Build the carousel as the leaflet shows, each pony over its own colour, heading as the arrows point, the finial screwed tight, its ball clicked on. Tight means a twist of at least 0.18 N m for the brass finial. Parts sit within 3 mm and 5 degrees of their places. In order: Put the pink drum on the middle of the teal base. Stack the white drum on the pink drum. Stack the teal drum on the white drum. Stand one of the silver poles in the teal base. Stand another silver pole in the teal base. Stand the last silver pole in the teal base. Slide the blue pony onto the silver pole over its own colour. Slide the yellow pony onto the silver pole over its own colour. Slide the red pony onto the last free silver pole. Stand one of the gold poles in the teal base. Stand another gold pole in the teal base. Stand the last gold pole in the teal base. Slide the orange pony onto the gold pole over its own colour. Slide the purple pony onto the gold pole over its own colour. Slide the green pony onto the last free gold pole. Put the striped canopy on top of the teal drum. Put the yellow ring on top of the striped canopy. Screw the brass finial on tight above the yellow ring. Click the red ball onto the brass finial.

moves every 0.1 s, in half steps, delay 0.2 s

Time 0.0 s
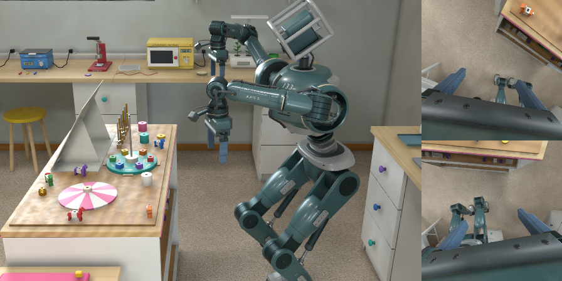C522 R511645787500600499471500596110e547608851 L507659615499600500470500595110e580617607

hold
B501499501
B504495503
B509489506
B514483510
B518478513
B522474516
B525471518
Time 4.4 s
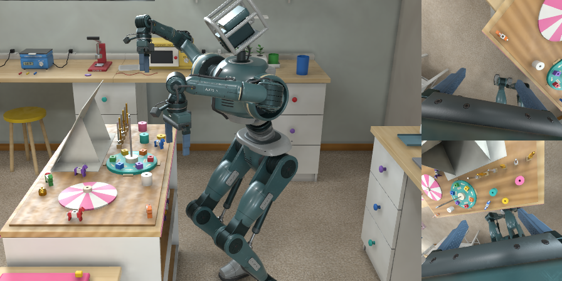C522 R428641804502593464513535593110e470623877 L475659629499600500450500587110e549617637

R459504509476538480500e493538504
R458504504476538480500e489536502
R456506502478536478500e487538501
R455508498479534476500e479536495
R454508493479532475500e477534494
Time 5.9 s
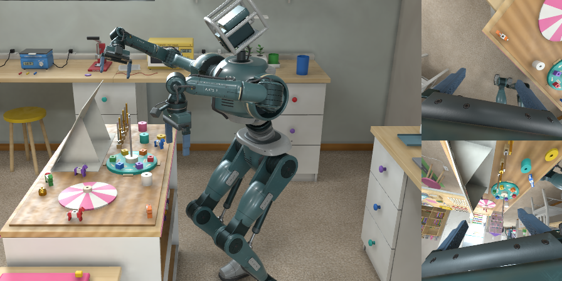C522 R395643798501566425593527525110e453640870 L475659629499600500450500587110e549616637

R464486487500526484500e483478484 Le499506498
R465486492501524486500e485478484
R466482496501524488500e491476487
R467482498502524490500e491474487
R471480501502522490500e495470488
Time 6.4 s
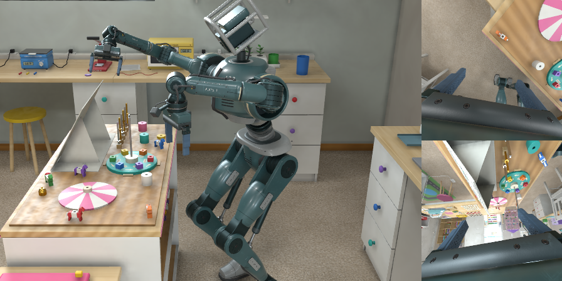C522 R384639794494567426599510502110e449634865 L475659629499600500450500587110e549617637

R472480504502522492500e496474491
R476480507501520494500e499478494
R477482511501518494500e501478494
R481482510501516494500e501480494
R483482510501516496500e501482496
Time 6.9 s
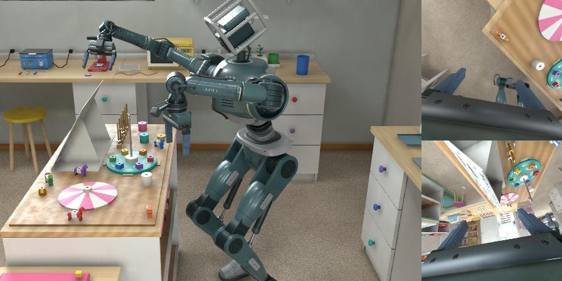C522 R377634795485569429598503482110e448627863 L475659629499600500450500587110e549617637

R486486509500514498500e502486499
R490488508500510498500e502488499
R492492506500508498500e500492498
R495494505e500494498
hold
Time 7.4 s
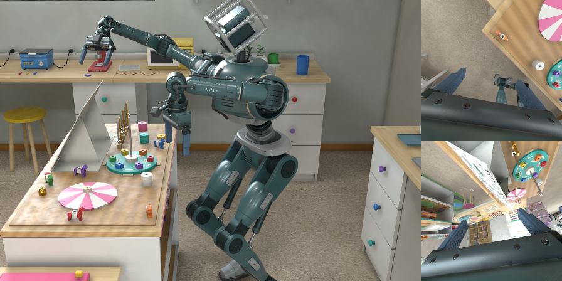C522 R373630797479570432595500470110e448623862 L475659629499600500450500587110e549617637

hold
hold
R494506507
R484514515
R466532513
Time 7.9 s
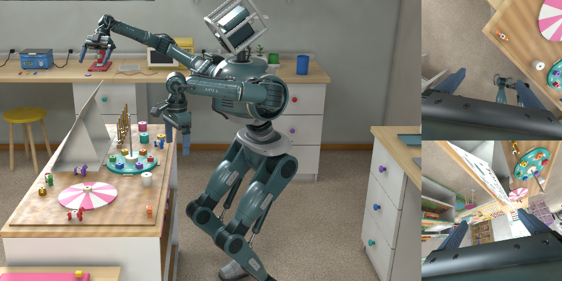C522 R372630798478570432595500470110e448623862 L475659629499600500450500587110e549617637

R450546504
R440560500
R441564498
R455562498
R471554499500502502500
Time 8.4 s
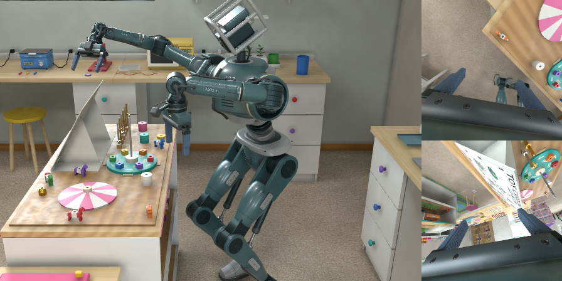C522 R360642799479570431595499470110e442624856 L475659629499600500450500587110e549617637

R485540501
R494526501
R498512500
R500506500
hold
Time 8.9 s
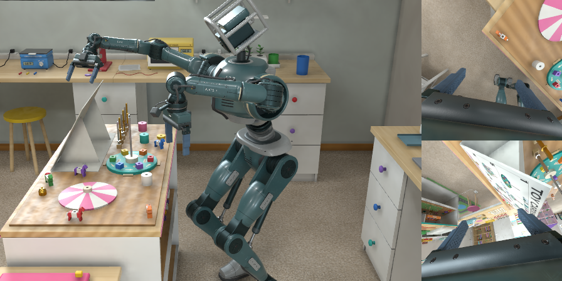C522 R356652799478569431595500469110e440627854 L475659629499600500450500587110e549617637

hold
hold
R506496520
R513494540
R524492565498498501500
R532494580496496501500
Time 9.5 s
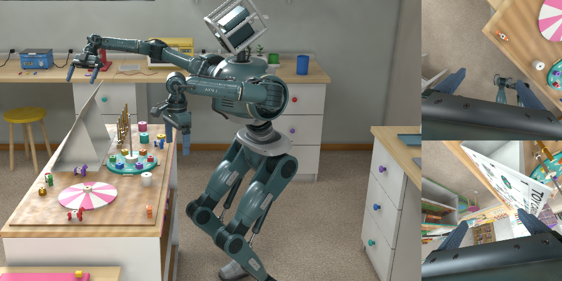C522 R356651802478569431595500469110e442628856 L475659629499600500450500587110e549617637

R547504587494496501500
R560516584
R574528571496498501500
R582540554494496501460
R586552535494496499460
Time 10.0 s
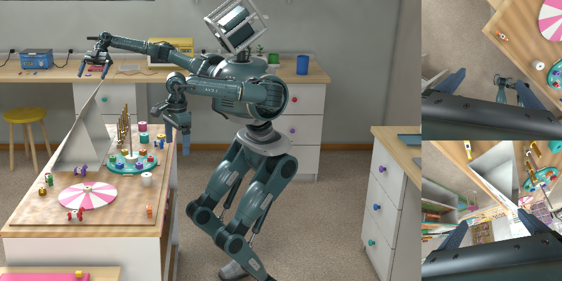C522 R368652822478567429596500471110e454637871 L475659629499600500450500587110e549617637

R588558517496496499460e577580539
R590562501496496501500
R589564488494496501500
R588566484496496499500
R588564478496496499460e581564507
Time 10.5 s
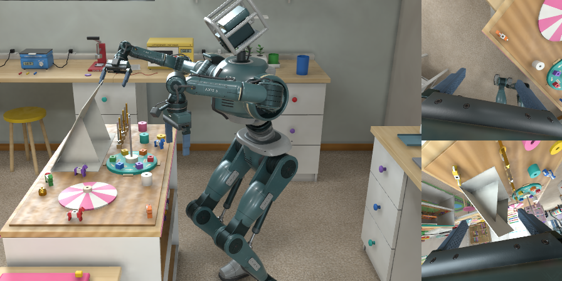C522 R391666829479563425596500473106e475657881 L475659629499600500450500587110e549617637

R585566473496496501468
R580570468494496501500
R573576468
R564578472496498501500e568538490
R548574479496498501500e553534486
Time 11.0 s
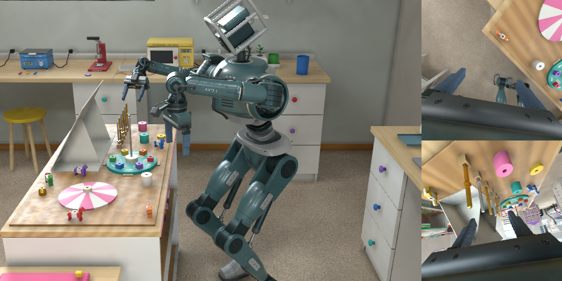C522 R414686822481560422597500476060e496671881 L475659629499600500450500587110e549617637

R530566485e534524487
R516552492498498500500e517508496
R509536496498498500500e508496502
R504518501e503488505
R500506502e499486506
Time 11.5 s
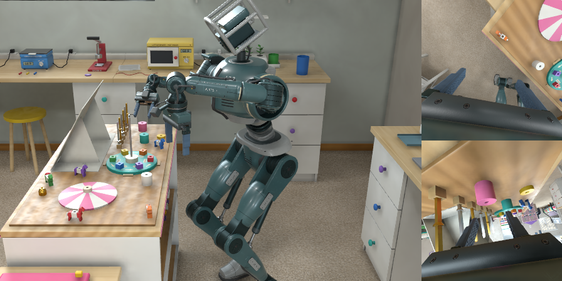C522 R422701818482557420597500477060e505676879 L475659629499600500450500587110e549617637

Re497490505
hold
hold
hold
R496502501502498500500
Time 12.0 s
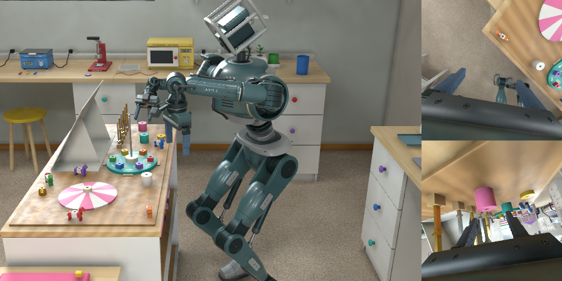C522 R422702818482557420597500478060e505674880 L475659629499600500450500587110e549617637

R491508502501498502500
R494520501
R498532500
R500540500
R500540500
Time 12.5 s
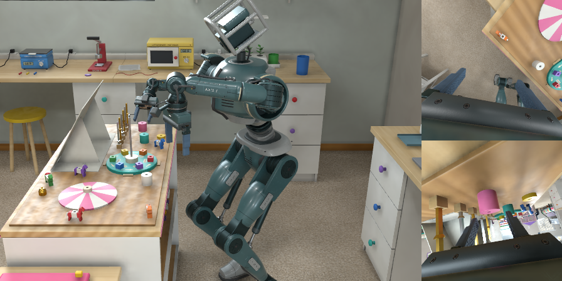C522 R421707818482557420598501479060e504674880 L475659629499600500450500587110e549617637

R502532500
R502522500
R500510500
hold
hold
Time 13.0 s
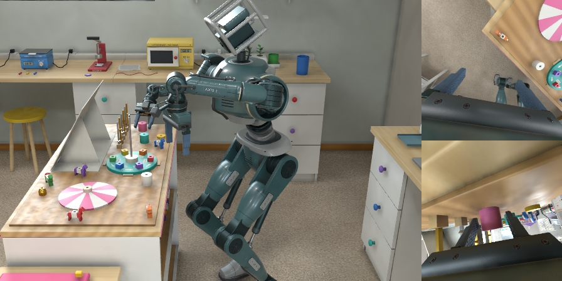C522 R421713819482557420598501479060e504676879 L475659629499600500450500587110e549617637

R500500500500500500470
hold
hold
hold
hold
hold
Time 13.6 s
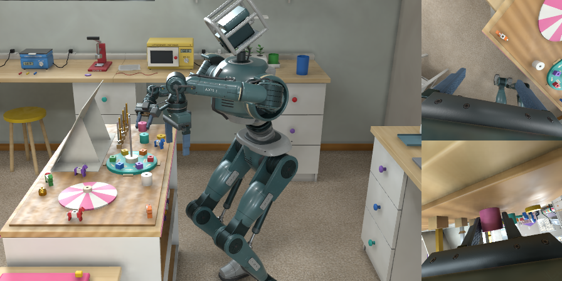C522 R421713819482557420598501479041e504676879 L475659629499600500450500587110e549617637

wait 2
R500484500e500500500
R501462496e500494502
R500438482e495488505
R499424463500498500500e484482508
R500420440e471480508
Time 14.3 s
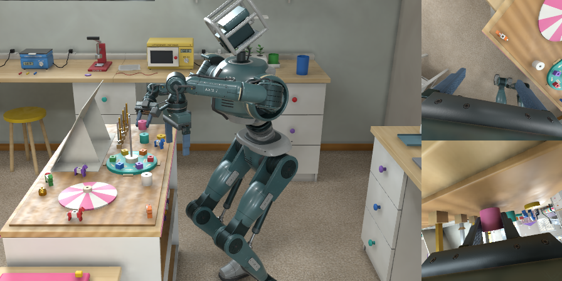C522 R421706817482557420598501478040e504674880 L475659629499600500450500587110e549617637

R500426424e461478507
R498434411500498500500e451474509
R498442403e437472506
R499448399
R499452399
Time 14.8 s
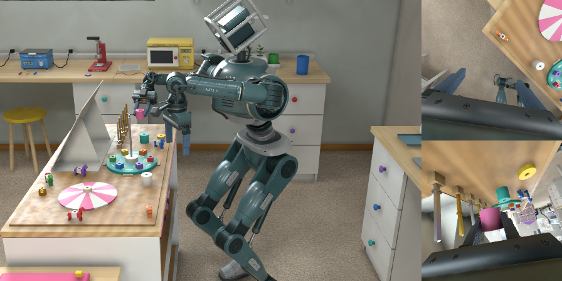C522 R421689799484558420598501480040e492668882 L475659629499600500450500587110e549617637

R499454401e413430496
R497452399
R498452397500498500500
R498452397
R497452399
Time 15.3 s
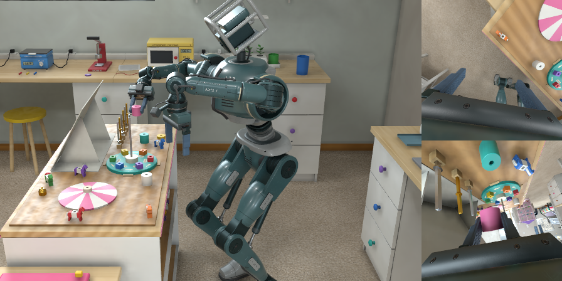C522 R422677773485558420598500481040e468650879 L475659629499600500450500587110e549617637

R497452399498500501500
R497452399
R498452397e427416417
R497452399500500502500
R496456403500498502500
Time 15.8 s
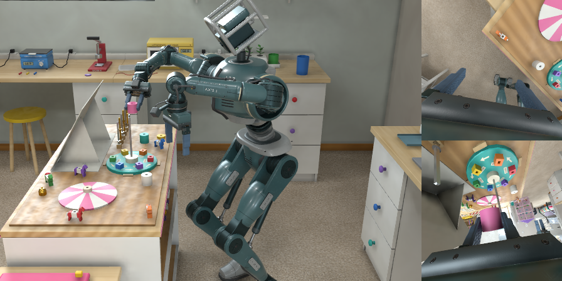C522 R423665746486557419599499483040e446630862 L475659629499600500450500587110e549617637

R496466415
R496476429
R499488452
R499496471
R497500487
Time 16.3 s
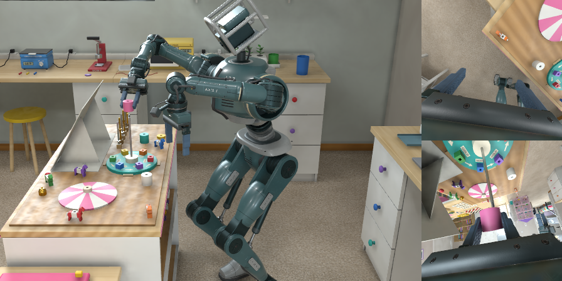C522 R423657724487558419599500484040e436617843 L475659629499600500450500587110e549617637

hold
hold
hold
hold
R504512501498500500500
R508522502498498500500e501500504
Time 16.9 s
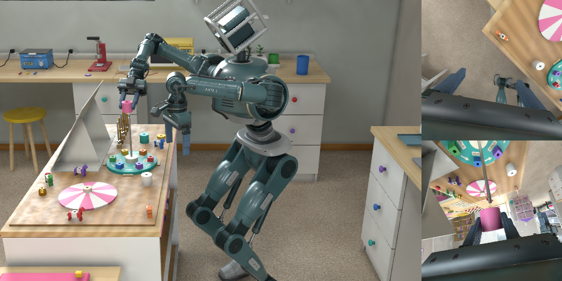C522 R423657721487557419599500484040e436617841 L475659629499600500450500587110e549617637

R508524502498498500500e500502502
R504520501
R500526500
R500536500
R500548500
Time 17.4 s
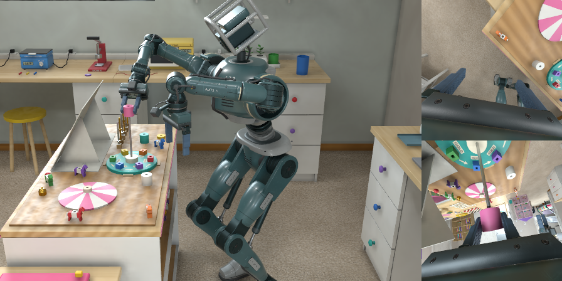C522 R424663721488556418599499485040e435618841 L475659629499600500450500587110e549617637

R500562500
R500570500
R500572500
R500574502
R500574502e489548495
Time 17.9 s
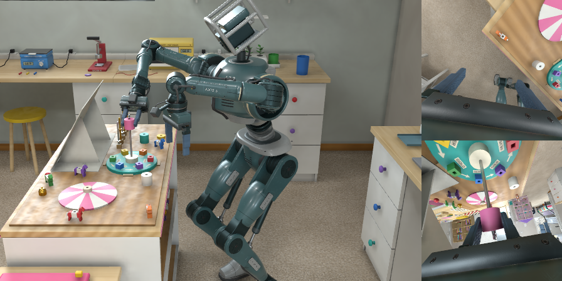C522 R424678721488556418599499485040e432626839 L475659629499600500450500587110e549617637

R500572502e491550496
R500572502502500500500e492552492
R500566502e494550492
R501558502e495546497
R501546502e500540498
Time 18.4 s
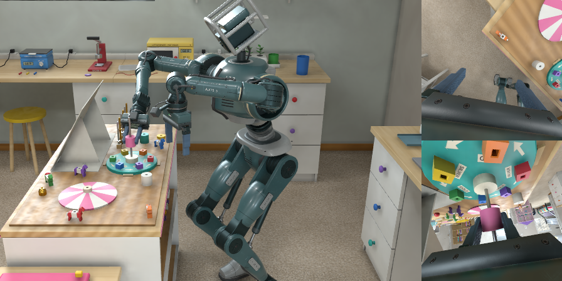C522 R424697721489556418599498485040e429639838 L475659629499600500450500587110e549617637

R501538502e500528500
R500526502
R500518502
R500510502
hold
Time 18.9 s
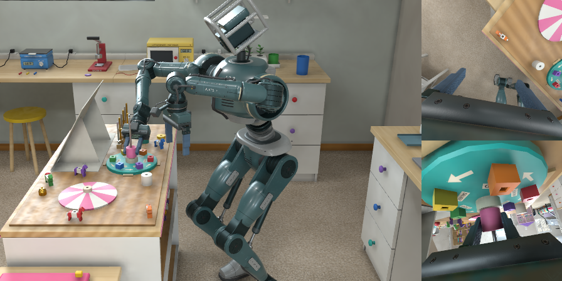C522 R424705721489555417599498485040e429646837 L475659629499600500450500587110e549617637

hold
R501504502502500500514
R501498502
R500476498
R500456498
R499434498500502500500
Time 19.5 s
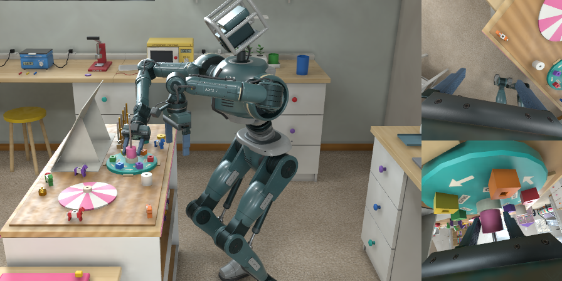C522 R424704721488556418599499485054e429645837 L475659629499600500450500587110e549617637

R499414496502502499500e503424495
R497398487504502499500e505404487
R497392477504500499500e508404475
R495398462505500497500e508410465
R492408447505502497505e506422450
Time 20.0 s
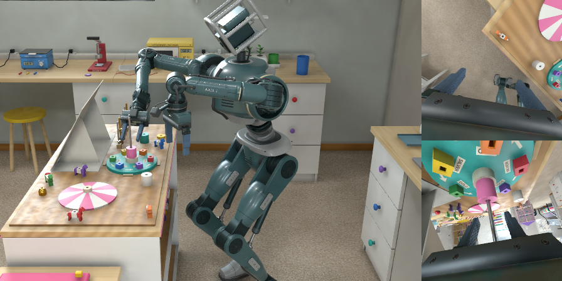C522 R424684720488558419599499484054e430626836 L475659629499600500450500587110e549617637

R495428427504502499500e501440428
R498448411504502499500
R511478402504502499500
R528502400504502499500
R546526410504502501500e504492396
